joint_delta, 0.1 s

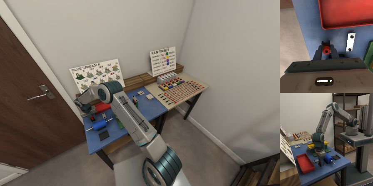R joints -22 57 22 76 -24 52 38, 573 355 841, 0 -1 -100, 20 -98 1, 27. Torso joints 524. Base. Camera 3 123 1543, 71 -25 -66, -33 -94 0

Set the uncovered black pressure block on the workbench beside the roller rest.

R499512495504497480502473 B500500500
